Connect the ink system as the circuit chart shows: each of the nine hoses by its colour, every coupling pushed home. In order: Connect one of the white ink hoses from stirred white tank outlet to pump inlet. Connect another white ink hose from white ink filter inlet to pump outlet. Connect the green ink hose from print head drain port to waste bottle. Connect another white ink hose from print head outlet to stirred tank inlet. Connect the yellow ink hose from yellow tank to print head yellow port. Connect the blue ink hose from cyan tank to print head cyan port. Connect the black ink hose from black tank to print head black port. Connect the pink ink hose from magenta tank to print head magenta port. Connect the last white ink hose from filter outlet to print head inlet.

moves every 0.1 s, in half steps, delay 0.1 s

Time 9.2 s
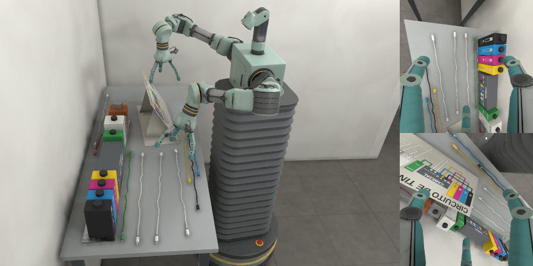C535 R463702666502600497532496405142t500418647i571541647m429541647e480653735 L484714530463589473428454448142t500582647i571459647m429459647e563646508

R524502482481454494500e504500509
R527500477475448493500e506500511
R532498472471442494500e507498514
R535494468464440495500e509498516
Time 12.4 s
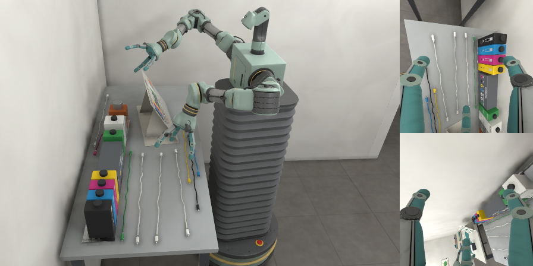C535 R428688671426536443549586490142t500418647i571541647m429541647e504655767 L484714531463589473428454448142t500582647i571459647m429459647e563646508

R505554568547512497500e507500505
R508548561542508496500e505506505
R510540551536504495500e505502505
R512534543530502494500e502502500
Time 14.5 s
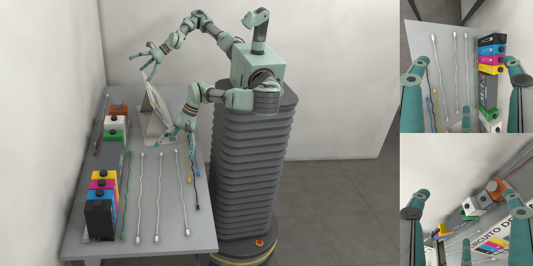C535 R430703688426560469556580522142t500419647i570540647m430540647e506656769 L484714531463589473428454448142t500582647i571459647m429459647e563646508

R499512420510500459500t500512500i490494500m510494500e424436410
R499516410511500455500t500511500i490495500m509495500
R499514410511502455500t500508499i491495499m509495499
R501512411511502455500t500506500i491495500m509495500
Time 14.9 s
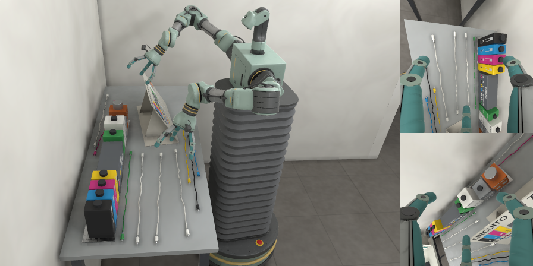C535 R430707675442577473573564526120t500432647i559534647m441534647e494645753 L483714530463589473428454448142t500582647i571459647m429459647e563646508

R501510414511502455500t500505500i491494500m509495500
R499512414511500455500t500505500i490494500m510494500
R499514412511500455500t500507500i496498500m504498500
R497516412511500453500t500508500i496498500m504498500
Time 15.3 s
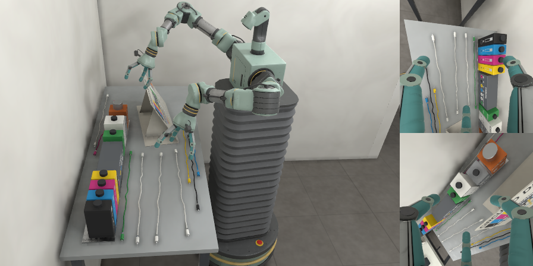C535 R430709660464591480587540529099t500439647i548528647m452528647e484638732 L484714530463589473428454448142t500582647i571459647m429459647e563646508

R498514410511502453500t500508500i497499500m503498500
R498516410511502455500t500500501i493496500m507496500
R500516408509502455500t500511500i478487497m522487497
R500518408509500457500t500502500i500499500m501500500e459570359
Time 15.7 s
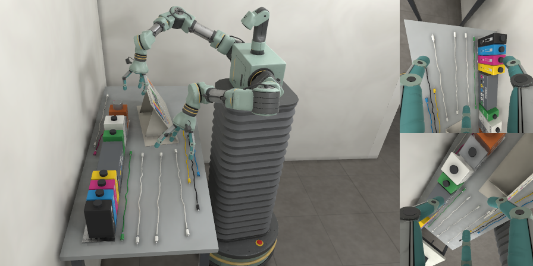C535 R429713644490599487594513530084t500445647i541524647m459524647e476641709 L484714530463589473428454448142t500582647i571459647m429459647e563646508

R501520413508500461500t500500499i503501500m497501500e464588362
R501522423507500467500t500498500i511506501m489506501e475594371
R501516451504502478500t500499500
R502508478t500501500i503502500
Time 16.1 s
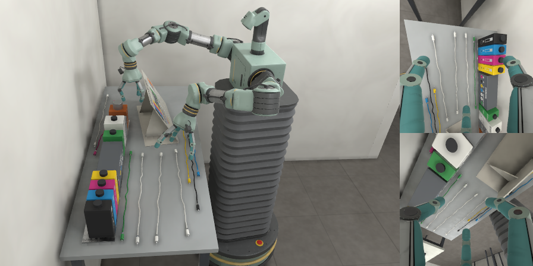C535 R430717630512599491595492530087t500447647i544525647m456525647e471654688 L484714530463589473428454448142t500582647i571459647m429459647e563646508

hold
hold
hold
hold
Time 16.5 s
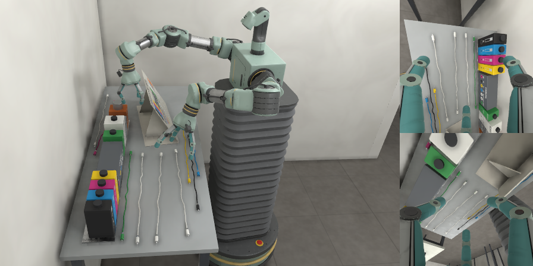C535 R430717630512599491595491530088t500448647i545526647m455526647e471655687 L484714530462589473428454448142t500582647i571459647m429459647e563645508

hold
hold
R503500505
R503498507
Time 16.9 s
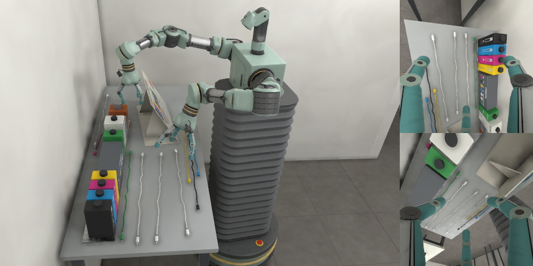C535 R430717629512599491595491530088t500448647i545526647m455526647e471655687 L484714530463589474428454448142t500582647i571459647m429459647e563646508

R503498507
hold
hold
hold
B500497499
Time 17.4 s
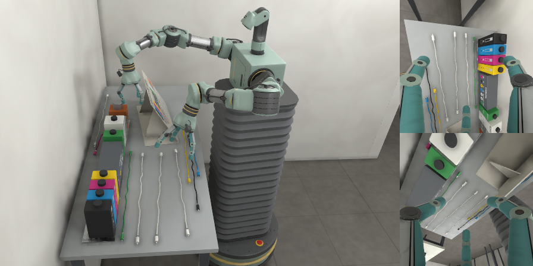C535 R429717630512599491595491529088t500448647i545526647m455526647e471655687 L484714530463589473428454448142t500582647i571459647m429459647e563646508

B499487495
B498472489
B496458484
B495448480
